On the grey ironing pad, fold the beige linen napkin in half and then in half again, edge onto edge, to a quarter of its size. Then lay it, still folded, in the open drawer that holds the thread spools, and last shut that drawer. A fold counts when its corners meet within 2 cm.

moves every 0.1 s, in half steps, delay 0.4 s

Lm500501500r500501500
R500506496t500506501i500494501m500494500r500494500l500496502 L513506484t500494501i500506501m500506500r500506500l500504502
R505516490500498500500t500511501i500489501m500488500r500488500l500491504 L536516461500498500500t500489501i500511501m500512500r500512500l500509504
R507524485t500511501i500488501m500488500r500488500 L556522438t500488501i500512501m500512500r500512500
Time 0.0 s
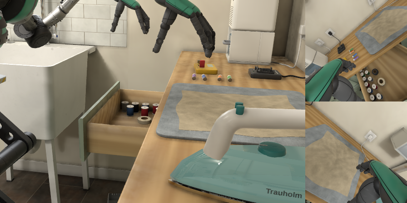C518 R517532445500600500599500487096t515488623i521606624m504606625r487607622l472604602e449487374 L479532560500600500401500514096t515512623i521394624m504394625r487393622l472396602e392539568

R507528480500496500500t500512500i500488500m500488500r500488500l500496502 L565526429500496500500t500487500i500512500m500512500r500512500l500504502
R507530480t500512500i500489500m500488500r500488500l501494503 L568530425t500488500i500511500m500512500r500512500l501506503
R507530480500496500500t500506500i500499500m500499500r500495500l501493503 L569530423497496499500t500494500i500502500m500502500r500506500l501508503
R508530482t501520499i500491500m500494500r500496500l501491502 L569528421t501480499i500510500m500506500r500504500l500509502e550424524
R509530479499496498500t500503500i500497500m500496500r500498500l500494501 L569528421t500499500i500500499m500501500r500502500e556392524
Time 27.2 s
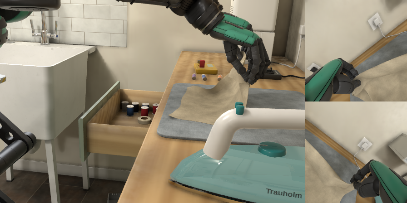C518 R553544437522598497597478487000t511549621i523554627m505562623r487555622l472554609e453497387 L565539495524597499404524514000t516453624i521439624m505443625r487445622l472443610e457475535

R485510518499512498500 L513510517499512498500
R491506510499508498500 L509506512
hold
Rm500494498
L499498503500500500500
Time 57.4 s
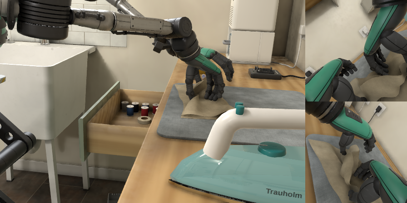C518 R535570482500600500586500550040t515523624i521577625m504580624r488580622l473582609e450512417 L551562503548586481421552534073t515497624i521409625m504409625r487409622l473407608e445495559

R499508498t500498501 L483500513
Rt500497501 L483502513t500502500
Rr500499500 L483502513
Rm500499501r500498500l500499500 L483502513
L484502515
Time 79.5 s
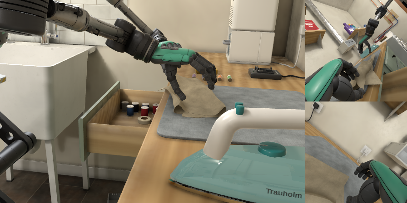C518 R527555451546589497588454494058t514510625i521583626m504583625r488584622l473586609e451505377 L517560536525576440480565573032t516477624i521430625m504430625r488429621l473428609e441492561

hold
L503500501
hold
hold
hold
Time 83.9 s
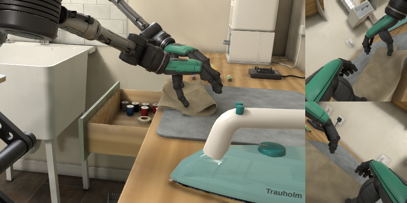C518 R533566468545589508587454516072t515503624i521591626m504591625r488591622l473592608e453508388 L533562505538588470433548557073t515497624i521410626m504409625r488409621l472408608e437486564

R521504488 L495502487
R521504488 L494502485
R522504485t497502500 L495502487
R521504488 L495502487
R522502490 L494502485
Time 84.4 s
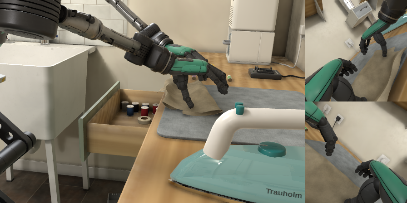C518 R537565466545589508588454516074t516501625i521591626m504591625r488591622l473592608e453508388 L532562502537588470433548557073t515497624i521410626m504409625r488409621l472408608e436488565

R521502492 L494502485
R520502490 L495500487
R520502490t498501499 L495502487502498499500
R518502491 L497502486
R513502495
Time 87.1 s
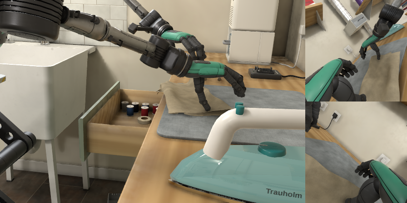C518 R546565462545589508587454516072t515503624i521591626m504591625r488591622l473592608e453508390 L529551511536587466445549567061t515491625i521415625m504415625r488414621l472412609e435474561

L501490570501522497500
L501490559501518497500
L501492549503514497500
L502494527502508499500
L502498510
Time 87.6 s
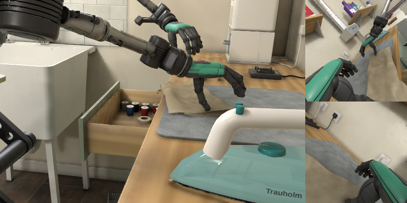C518 R546565462545589508587454516072t515503624i521591626m504591625r488591622l473592608e453508390 L529547530531587462461548579062t515492625i521414625m504415625r488414621l472412609e439474558

Rt501498500
hold
hold
hold
hold
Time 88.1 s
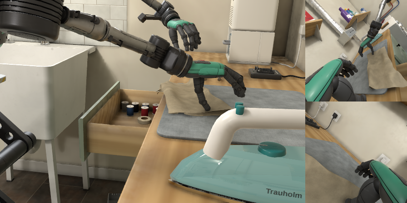C518 R546565462545589508587454516072t515503624i521591626m504591625r488591622l473592608e453508390 L529545540528587460470547583062t515492625i521414625m504415625r488414621l472412609e442479557

Rt501498501 L503502501
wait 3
Rt501498499
hold
hold
R504502500
R511502500
R515502501
R517502500 L500500500
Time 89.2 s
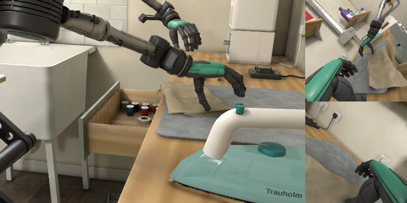C518 R546565462545589508587454516072t515503624i521591626m504591625r488591622l473592608e453508390 L529546540528587460470547583062t515492625i521414625m504415625r488414621l472412609e442480557

R519502499
R519502499t500501500
R519502499t499502500
R520502497
R520502497t499503501
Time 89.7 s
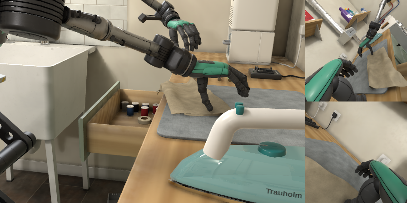C518 R549565462545589508588454516075t516501624i521591626m504591625r488591622l473592608e453508392 L529545540528587460470547583062t515492625i521414625m504415625r488414621l472412609e442480557

R518502497
R515502499500500500500
Rt499502500
hold
hold
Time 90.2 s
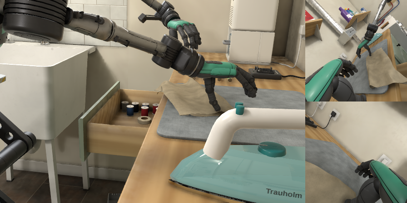C518 R554565462545589508587454516074t515502624i521591626m504591625r488591622l473592608e453509395 L529546540528587460470547583062t515492625i521414625m504415625r488414621l472412609e442480557

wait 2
R500480500e501498491
R497460497e500490478
R478450481501502502500e501470452
R455456461500504504500t500499500
R436466449498504507500
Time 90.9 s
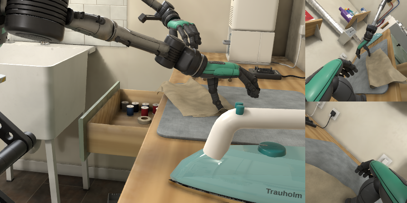C518 R555565462545589508588454516072t515503625i521591626m504591625r488591622l473592608e453510397 L529546540528587460470547583062t515492625i521414625m504415625r488414621l472412609e442480557

R430476445499502509500
R433482446499504509500
R436486449499504509500
R443486457499502509500
R454488464498502507500
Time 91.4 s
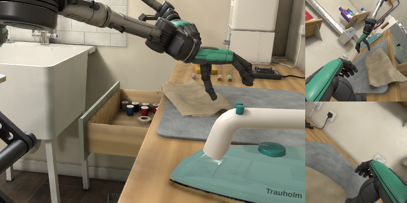C518 R547556455543590507589457514072t515503625i521591626m504591625r488591622l473592608e452503383 L529546540528587460470547583062t515492625i521414625m504415625r488414621l472412609e442480557

R473494480
hold
R498500501
hold
R501500504
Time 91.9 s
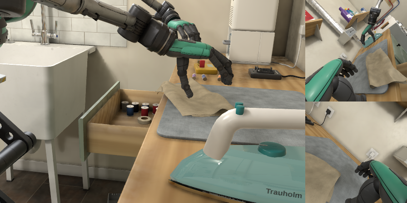C518 R531552443537593505592462512073t515503625i521591626m504591625r488591622l473592608e447497366 L529546540528587460470547583062t515492625i521414625m504415625r488414621l472412609e442480557

R514512527500498496500
R525524555501496491500
R530530570502494489500
R532528567502494489500
R525530555501496491500
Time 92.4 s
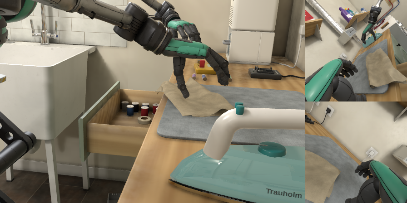C518 R530552442537593504592463512073t515503625i521591626m504591625r488591622l473592608e447497365 L529546540528587460470547583062t515492625i521414625m504415625r488414621l472412609e442480557

R519530540502498493500
R514530525502498495500
R508528514
R504516505
R501506502
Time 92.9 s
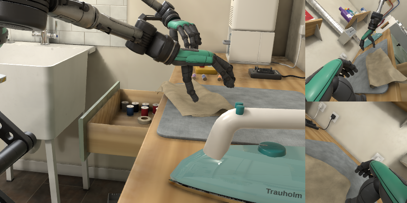C518 R538559457543590507589456515073t515503625i521591626m504591625r488591622l473592608e452504379 L529546541528587460470547583062t515492625i521414625m504415625r488414621l472412609e442479557

hold
hold
hold
R500502500
hold
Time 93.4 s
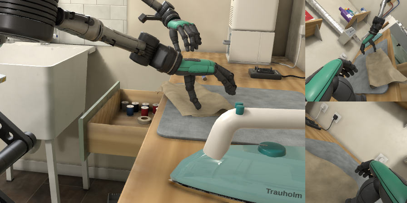C518 R540564461545589508587454516073t515503625i521591626m504591625r488591622l473592608e452508384 L529546540528587460470547583062t515492625i521414625m504415625r488414621l472412609e442479557

R498502501
R500502500
R499504498
R500504500
R500504500
hold
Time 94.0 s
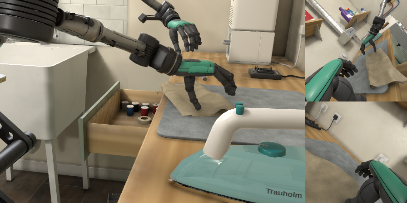C518 R540564461545589508587454516073t515503625i521591626m504591625r488591622l473592608e452508384 L529546540528587460470547583062t515492625i521414625m504415625r488414621l472412609e442480557

R499502498
R500500500
hold
R500498500
hold
Rt501499500
hold
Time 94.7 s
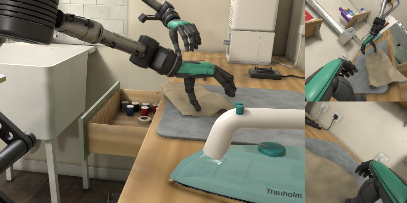C518 R540565461545589508587454516072t515503625i521591626m504591625r488591622l473592608e452509384 L529546540528587460470547583062t515492625i521414625m504415625r488414621l472412609e442480557

hold
R499500498
R502502499
R506502500
R510500498t499500500
R514502497
R516502498t499501500
R516502498
R516502498
R514502497
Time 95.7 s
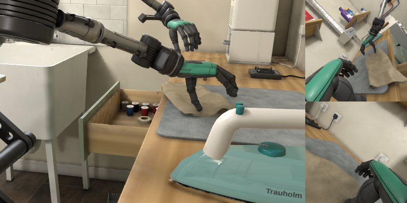C518 R541565461545589508587454516073t515502625i521591626m504591625r488591622l473592608e452509385 L529546540528587460470547583062t515492625i521414625m504415625r488414621l472412609e442480557

R512502498
R510502498
R508502499t499501500
hold
hold
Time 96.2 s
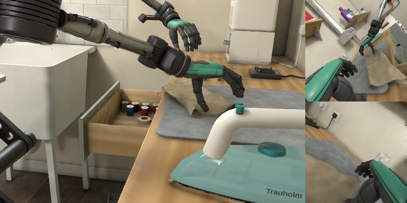C518 R545565460545589508588454516073t515503625i521591626m504591625r488591622l473592608e452509387 L529546540528587460470547583062t515492625i521414625m504415625r488414621l472412609e442480557

hold
Rt500501499
R500494500
R500478500
R495458493500500500500t500499500
R487446482499502503500t500499501
R473446463500502504500
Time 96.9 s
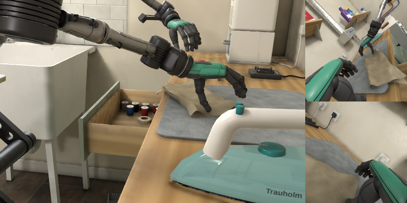C518 R546565460545589508588454516072t515504624i521591626m504591625r488591622l473592608e453510388 L529546540528587460470547583062t515492625i521414625m504415625r488414621l472412609e442480557

R461460448498502507500
R457472437499504509500
R457480437498506511500
R462482444497504510500
R466484455498502507500
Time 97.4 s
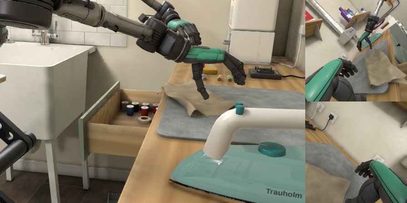C518 R543555455544590507588456515073t515503624i521591626m504591625r488591622l473592608e452503382 L529546541528587460470547583062t515492625i521414625m504415625r488414621l472412609e442480557

R475488467500502506500
R487494483500502504500
hold
R500500500
hold
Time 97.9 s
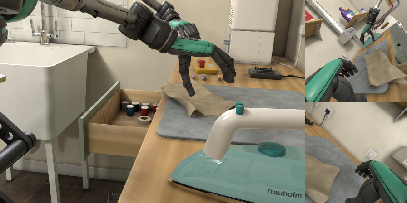C518 R532550441538593505592462512072t515503625i521591626m504591625r488591622l473592608e447497366 L529546540528587460470547583062t515492625i521414625m504415625r488414621l472412609e442480557

hold
R522510526500498496500 L498508460500488500500t500505500i500495500m500495500r500495500l500495499
R546520553502496493500 L496516422498474501500m500494500
R558526570501496491500 L496520399498466501500t500504500r500496500l500497499
R561524571501496491500 L495522397498466501500l500499500
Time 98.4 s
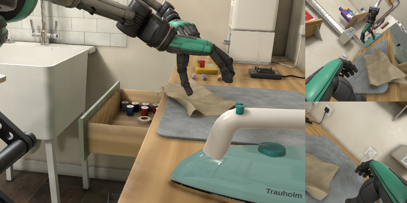C518 R532550439536593504592464512072t515503625i521591626m504591625r488591622l473592608e446496364 L529546540528587460470547583062t515492625i521414625m504415625r488414621l472412609e442480557

R558524568502496489500 L492520400498468501500
R550524558503496490500 L493520413500470500500
R534532540502496493500 L496528438500478500500
R520540525 L497538463500488500500
R508542510 L498538484
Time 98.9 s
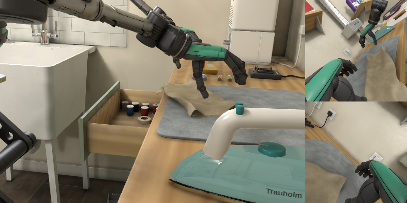C518 R544555454541591506590458514072t515503625i521591626m504591625r488591622l473592608e451501378 L529551521536587466451548573072t515497625i521409625m504409625r488409621l472407608e435474560

R503534503501500497500 L498532494500498500500
R500518500 L500518500
R498506501
hold
hold
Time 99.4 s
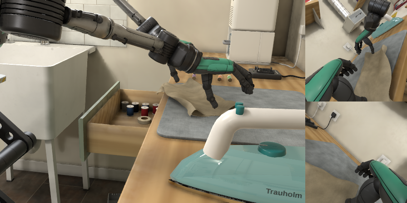C518 R551564461544589508588455516072t515503625i521591626m504591625r488591622l473592608e453509392 L529559509539587471442548566073t515497625i521409625m504409625r488409621l472408608e433481565

hold
Rt501499500
R500500500
hold
R501500502t501498500
hold
Rt501498499
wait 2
L498502501
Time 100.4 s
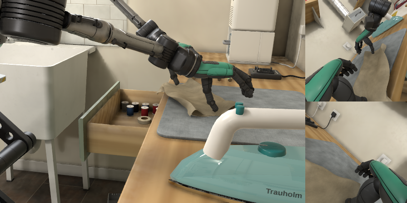C518 R551565461545589508587454516072t515503625i521591626m504591625r488591622l473592608e453510393 L529561509539587471441548565073t515497625i521409625m504409625r488409621l472408608e433483565

L498504501
L500506500
hold
Rt500500501 L500504500
L500504500
L498504501
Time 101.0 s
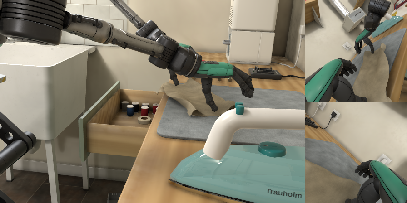C518 R551565462545589508587454516073t515502624i521591626m504591625r488591622l473592608e453510393 L528561509539587471441548565073t515497625i521409625m504409625r488409621l472408608e433484565

L500504500
L500504500
L500504500
L500504500
R500500500 L500500500
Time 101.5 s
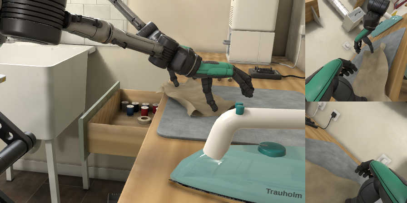C518 R551565462545589508587454516073t515503625i521591626m504591625r488591622l473592608e453510393 L529562509539587471442548565073t515497625i521409625m504409625r488409621l472408608e434484565

Lt500501500
hold
hold
Rt500499499
hold
hold
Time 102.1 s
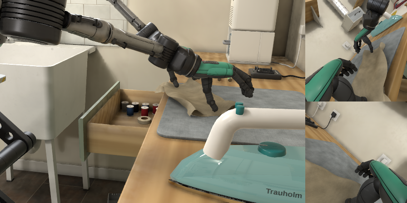C518 R551565462545589508587454516073t515503625i521591626m504591625r488591622l473592608e453510393 L529563509539587471441548566073t515497625i521409625m504409625r488409621l472408608e434485565

hold
R500500500
R502500499 L501502504
R504500500 L505502507t500501499
R509500501t500500501 L506502511
R511502502 L507500512
R511502500e499514509 L507500512
R509502501e498518507 L509500512t499502500
R509504501500500500500t500502500e496518508 L507500508t499501501
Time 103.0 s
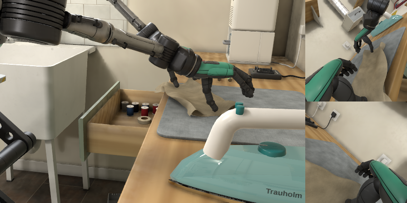C518 R552565462545589508587454516073t515502624i521591626m504591625r488591622l473592608e453511393 L529563510539587471441548565072t516496624i521409625m504409625r488409621l472408608e434485565

R509504501e496514508 L505500509
Rt500502500e498510505 L505502507
hold
hold
hold
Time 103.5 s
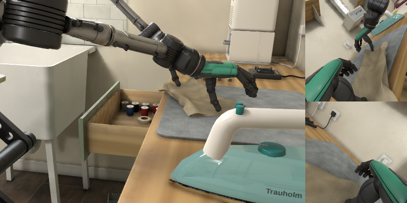C518 R554565462545589508588454516074t515502625i521591626m504591625r488591622l473592608e452513395 L531563512539587471441548565073t515497624i521409625m504409625r488409621l472408608e435484564

Lt498503499
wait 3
L500484500t499500500i500502500m500502500r500502500l500502501
L498468501t499495500m500501500r500506500l500505501
L493448505499502498500t501486500i500507500m500503499
L485440512499506496500t500496500i500502500m500501500r500502500l500501500
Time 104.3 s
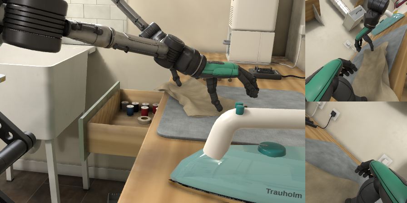C518 R554565462545589508588454516072t515503625i521591626m504591625r488591622l473592608e452514396 L531563513539587471441548565072t516496624i521409625m504409625r488409621l472408608e436484564

L472434523498510494500t500504500i500499500m500501500r500497500l500497500
R502502499 L460436536499514492500
L456440542499516492500t500504500i500499500
Rt499500500 L457446540499516492500
L464454535500514494500e468464495
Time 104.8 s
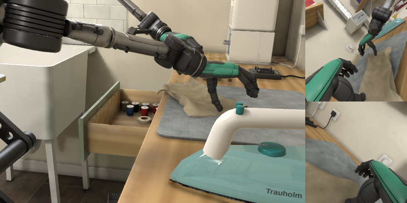C518 R554565462545589508588455516072t515503625i521591626m504591625r488591622l473592608e452514396 L529552515541586470444549566061t515489624i521414625m504411625r488414621l472412609e432478565

L469460531499512496500
L481476518499508498500
Rt500499499 L494490507
hold
hold
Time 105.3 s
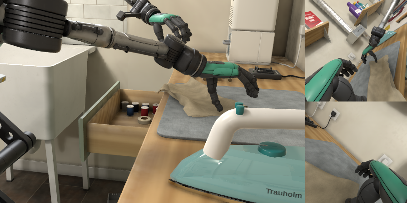C518 R554565462545589508588454516072t515503625i521591626m504591625r488591622l473592608e452514396 L518538525543583465456553572068t515494624i521412625m504412625r488411621l472410609e420469567

hold
L501498502
Rt499500501 L502496506499496498500
L504494511499492498500
L507490519499488496500
L510486526499486496500e486496503
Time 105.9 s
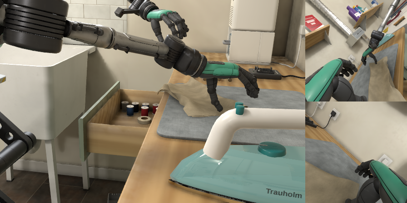C518 R555565462545589508588454516073t515503624i521591626m504591625r488591622l473592608e452514396 L516536527543583464458554573068t515494624i521412625m504412625r488411621l472410609e418467566

L510484533498482494500e482494503
L511482541498476494500e476494505
L509482548498472494500e471498507
L510480554498470494500e467498508
L506484562496466495500e460500508
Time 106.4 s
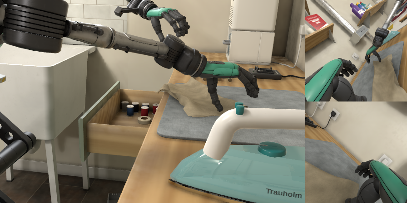C518 R555565462545589508588454516072t515503625i521591626m504591625r488591622l473592608e452514396 L518534531547581466454556569068t515494624i521412625m504412625r488411621l472410609e415467567

Rt500499500 L502486568495464498500
L495492572493462498500
L488496575492460501500
L481506574489458506500
L473514570488460509500
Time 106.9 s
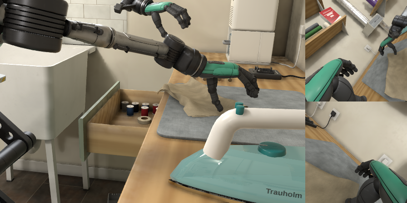C518 R555565462545589508588454516072t515503625i521591626m504591625r488591622l473592608e452514396 L520529545559578477441560554068t515494624i521412625m504412625r488411621l472410609e408466568

L468524563485462512500e449526513
L466528551480464514500e449534513
Rt499498499 L468532535476468515500e454540513
L471534519476476515500e460544513
L480534510486486514500e469552514
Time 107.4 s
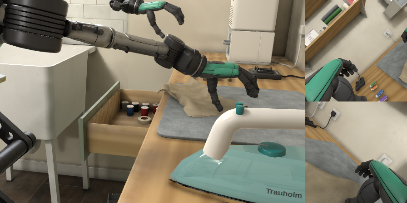C518 R555565462545589508588454516072t515503625i521591626m504591625r488591622l473592608e452514396 L516529565562578492426562524068t515494624i521412625m504412625r488411621l472410609e396469571

L495536508502498512500e483560513
L508534504517510511500e497572514
Rt500498500 L517528494523520511500e509560514
L520522473524530508500
L522516462523536504500
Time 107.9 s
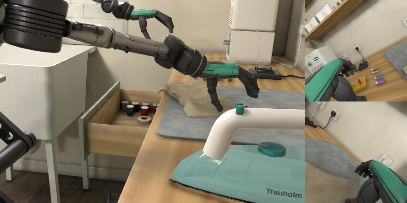C518 R555565462545589508588454516073t515503624i521591626m504591625r488591622l473592608e452514396 L507538573554583491416554493068t515494624i521412625m504412625r488411621l472410609e384479574

Rt500498501 L527502452523540500500
L526494443522544496500
L525486437522548492500
L527474434522552485500
L525464435520552480500
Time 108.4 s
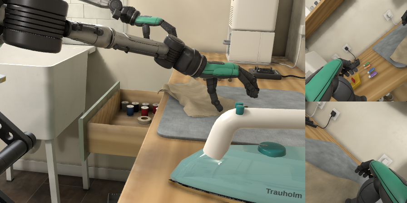C518 R555565462545589508588454516072t515503624i521591626m504591625r488591622l473592608e452514396 L510546570546589496413546514068t515494624i521412625m504412625r488411621l472410609e387495577

Re501502502 L523456436519550476500e536518499
Rt499498499 L519450437520548473500e535514496
L516444441518548470500e535506496
L514444446516544468500e532502494
L508448452512540470500e528498496
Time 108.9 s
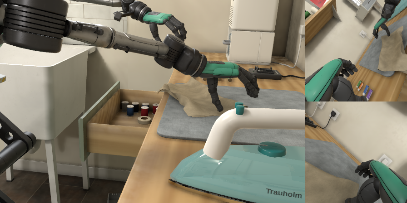C518 R555565462545589508588454516072t515503625i521591626m504591625r488591622l473592608e452514396 L517541553552585492435545561068t515494624i521412625m504412625r488411621l472410609e396502578

L493474460502534482500e520500497
L476518475487524505500e507504497
L463556493475512524500e496510500
L460562500471504532500e489514500
L462556501475502531500e489514500
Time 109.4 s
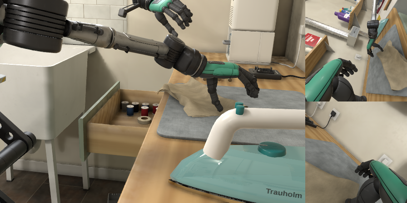C518 R555565462545589508588454516073t515503624i521591626m504591625r488591622l473592608e452514396 L522528539566573482474545585068t515494624i521412625m504412625r488411621l472410609e405504578

Rt500498500 L470542499479502525500
L477530500484500519500
L485520499490500512500
L492510501494500507500
hold
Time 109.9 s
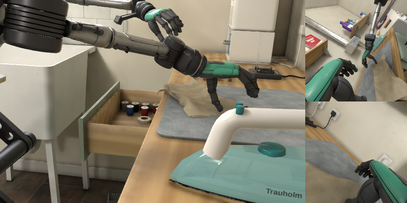C518 R555565462545589508588454516072t515503624i521591626m504591625r488591622l473592608e452514396 L513537533552575459480557579068t515494624i521412625m504412625r488411621l472410609e404507577

hold
hold
hold
L502500499502500499500
L502498499
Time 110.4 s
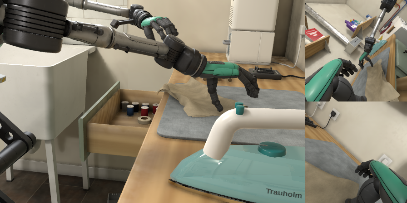C518 R555565462545589508588454516073t515503624i521591626m504591625r488591622l473592608e452514396 L509542533545575452474562574068t515494624i521412625m504412625r488411621l472410609e403507578

L501496497502502499500
L501494497504502500500
L503494497504502500500
L503492497506502500500e507490502
L503492497506504498500e509484501
L504492492506506500500e511484500
L507490489506506500500e513488501
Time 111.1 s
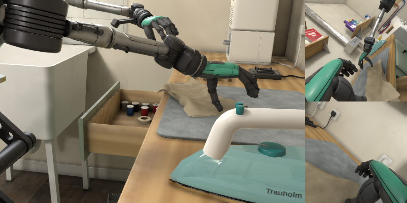C518 R555565462545589508588454516073t515503624i521591626m504591625r488591622l473592608e452514396 L509541533545576453475561575068t515494624i521412625m504412625r488411621l472410609e403507578

L508490486508506499500e515490501
Rt500497500 L506490483508506499500e515490501
L507490478508508499500e517490500
L507492474506510498500e520492497
L507494472506510498500e522494496
